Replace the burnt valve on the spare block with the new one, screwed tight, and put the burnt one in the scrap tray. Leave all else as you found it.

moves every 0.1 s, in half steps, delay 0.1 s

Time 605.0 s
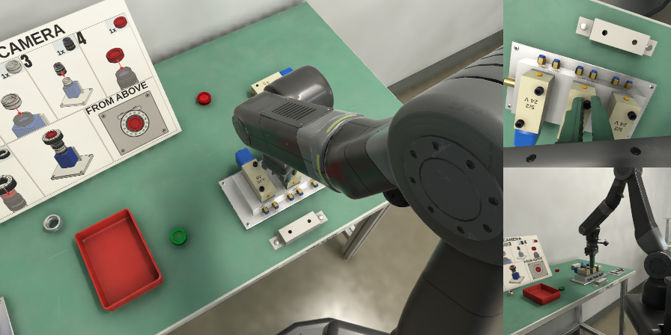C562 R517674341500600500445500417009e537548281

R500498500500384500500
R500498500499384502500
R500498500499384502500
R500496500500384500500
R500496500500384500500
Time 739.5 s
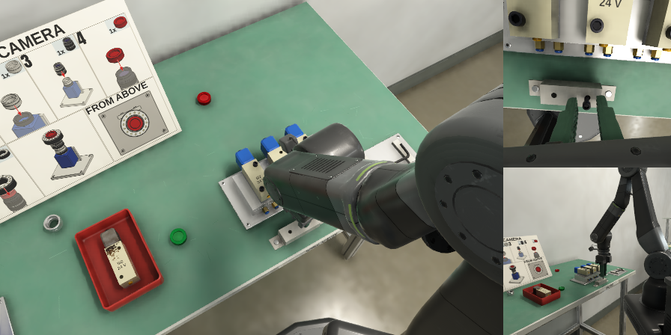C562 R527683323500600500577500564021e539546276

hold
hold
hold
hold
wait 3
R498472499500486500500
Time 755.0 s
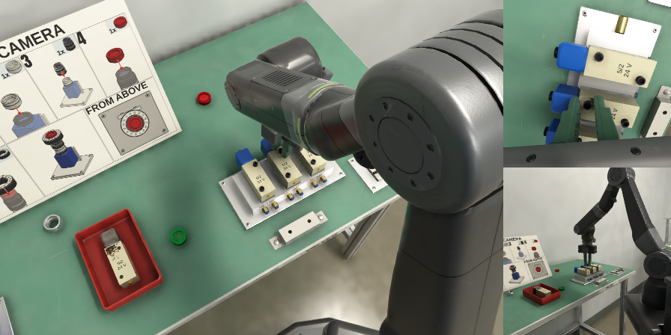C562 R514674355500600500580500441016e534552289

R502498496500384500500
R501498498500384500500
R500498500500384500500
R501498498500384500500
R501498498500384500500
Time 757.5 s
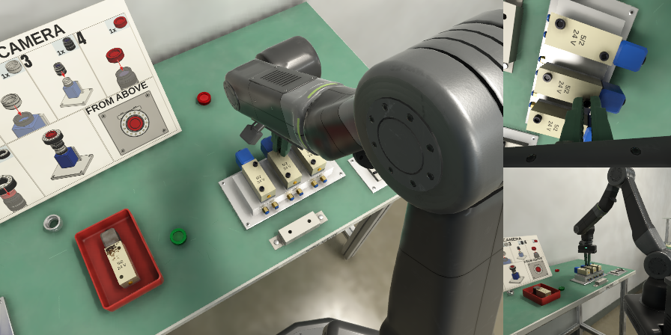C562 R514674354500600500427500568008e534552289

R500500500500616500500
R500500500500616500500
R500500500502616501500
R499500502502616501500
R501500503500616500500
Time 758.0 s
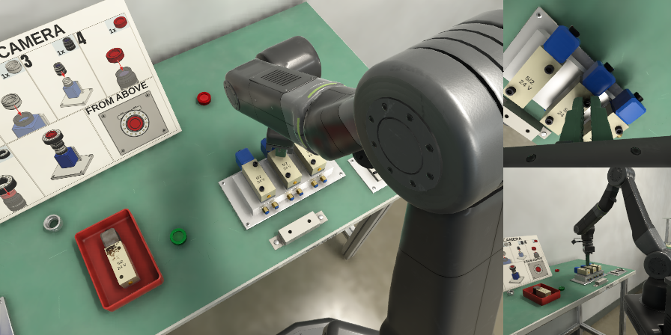C562 R514674354500600500529500596008e534552289

R501500503500616500500
R502500501502616501500
R502500501502616501500
R504500502502616501500
R504500502500616500500
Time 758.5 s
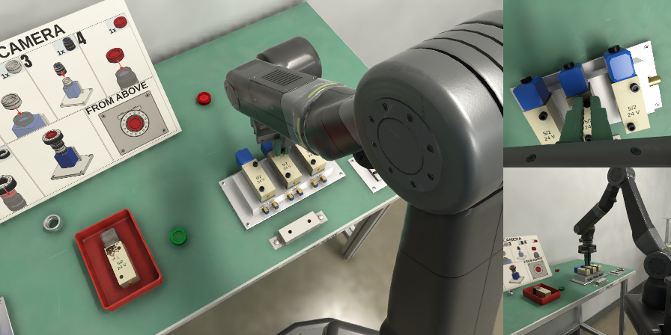C562 R514674354500600499599500516008e534552289

R504500502501616498500
R504500502501616498500
R504500502503616499500
R504500500502616501500
R504500500500616500500
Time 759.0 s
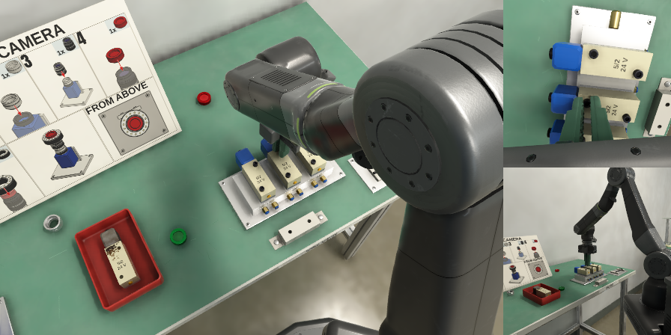C562 R514674354500600500558500419008e534552289

R504500500500616500500
R504500500501608498500
R504500500501568498500
hold
hold
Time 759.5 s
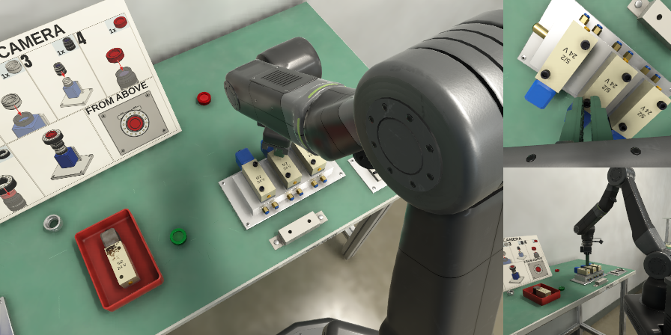C562 R514674355499600500467500405008e534552289

hold
R501498498500500500500
hold
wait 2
R504500500500496500515
R504502500500486500508
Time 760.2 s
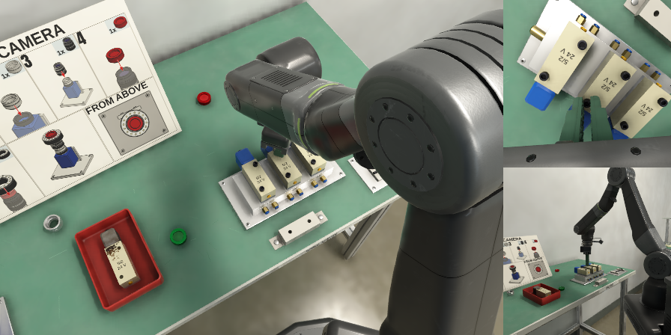C562 R514674355500600500466500406008e534552289

R504502500501448498500
R504502500501406498500
R502498496500388500500
R502498496500384500500
R502498496500384500500
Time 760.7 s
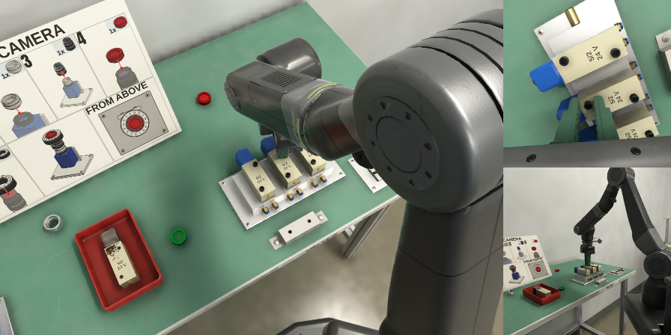C562 R514674355500600500526500403016e534553290

R501498498500384500500
R501496498500384500500
R501496498500384500500
R501498498500384500500
R501500498500384500500
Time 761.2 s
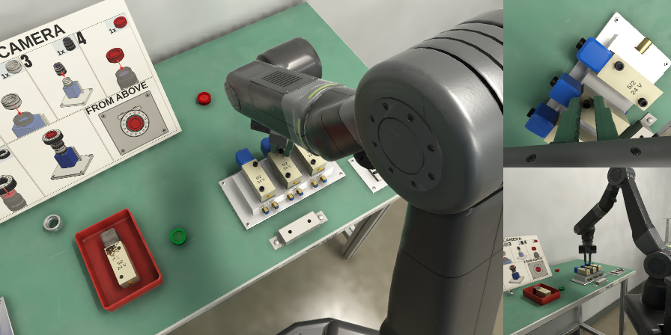C562 R514674354500600500598500481016e534552289

R501500498500384500500
R501498498500384500500
R503498499500384500500
R503500499500384500500
R501500498500384500500
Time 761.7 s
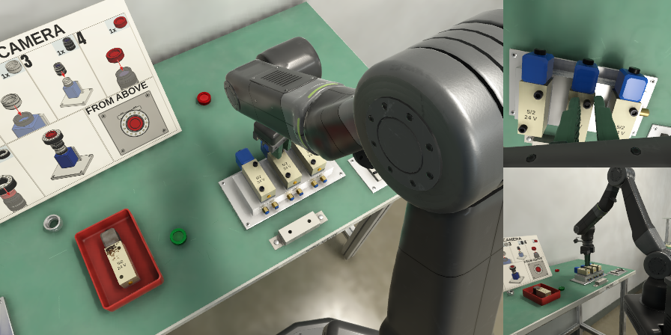C562 R514674354500600500561500580016e534552289

R501498498500384500500
R502498496500384500500
R502498496500384500500
R501498498502384501500
R503498499502384501500
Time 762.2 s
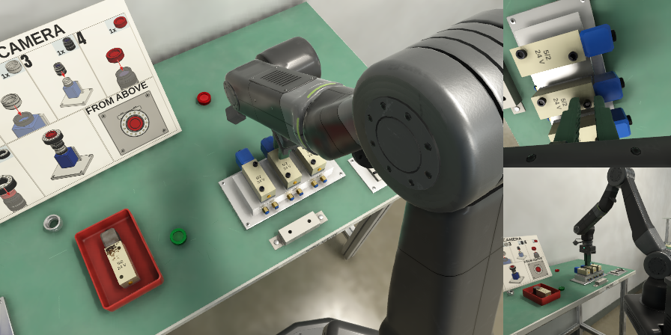C562 R514674354500600499455501590016e533553290

R503498499500384500500
R501498498500384500500
R501498498500384500500
R501498498500392500484
R503498499500436500500
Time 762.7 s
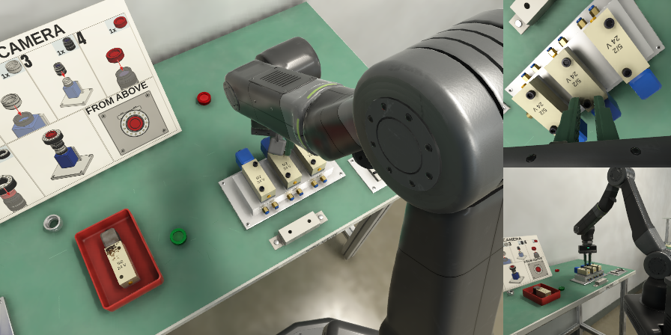C562 R514674354501600500400501500016e534552289

R504498497502490501500
R504498497502548501500
R501498498500594500500
R503500499500614500500
R504500500500618500500
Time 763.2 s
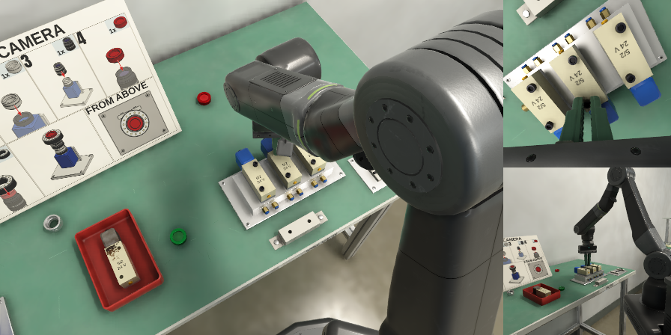C562 R514674354500600500400500508008e534552289

R505500498500616500500
R505500498500616500500
R505500498500616500500
R503500499498616499500
R503500499498616499500
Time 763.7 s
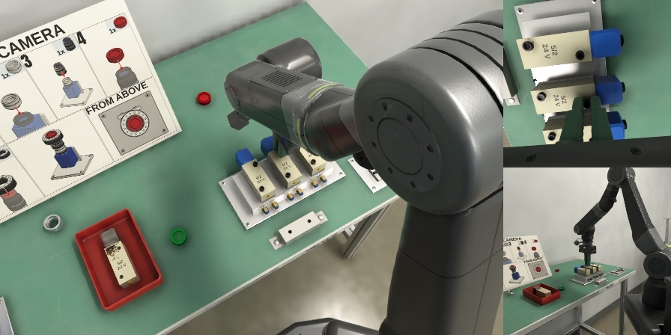C562 R514674354499600500474500597008e534552289

R503500499501616498500
R503500499501618498500
R503498499500618500500
R503500499500616500500
R504500497500616500500
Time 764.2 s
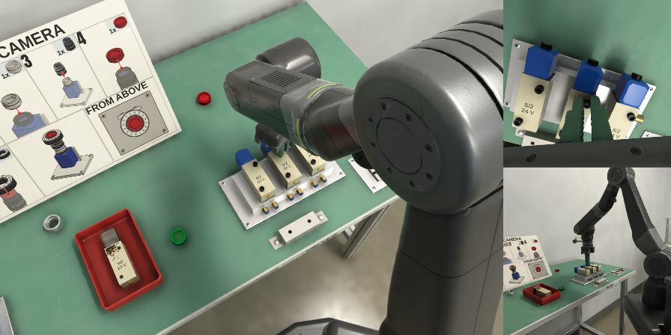C562 R514674354500600500568500574008e534552289

R504500497500616500500
R504500497500616500500
R504500497500616500500
R504500497500616500500
R504500497500616500500
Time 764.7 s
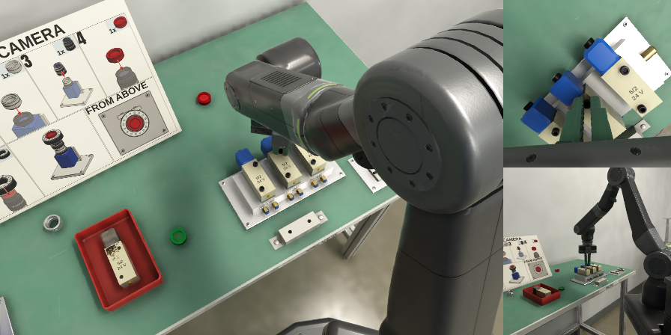C562 R514674355500600500596500472008e534552289

R503500499500616500500
R503500499500616500500
R503500499500616500500
R503500499500616500500
R503500499500616500500
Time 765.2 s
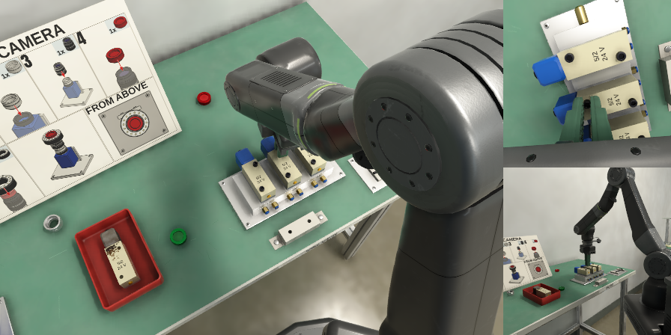C562 R514674355500600500517500402008e534553289

R503500499500616500500
R503498499500608500514
R503498499500564500508
R503498499500510500500
R503498499500450500500
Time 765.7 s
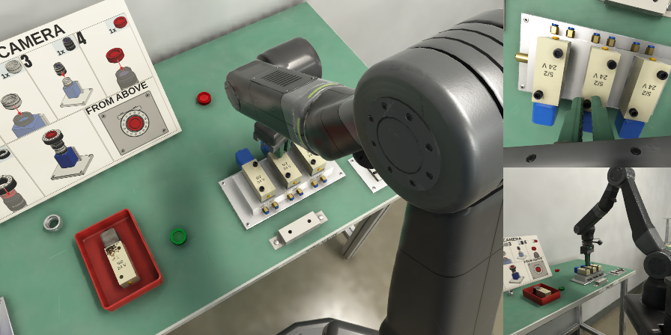C562 R514674355500600500430500428020e534552289

R503498499500406500500
R501498498502388501500
R501498498502384501500
R501498498500382500500
R499498497500384500500
